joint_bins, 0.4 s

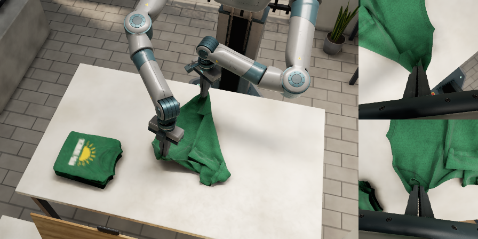R joints 78 9 -96 55 77 -73 -121, 775 -62 97, 14 -2 -99, 17 99 0, 4. L joints 65 15 -85 115 64 -100 69, 460 -10 125, 5 2 -100, -47 -88 -5, 2. Torso joints 810. Base. Camera 1409 251 1405, -51 -20 -84, -37 93 0

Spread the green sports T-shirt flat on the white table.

122 131 125 122 114 141 142 3 114 144 124 142 129 131 133 8 128 128 128 128
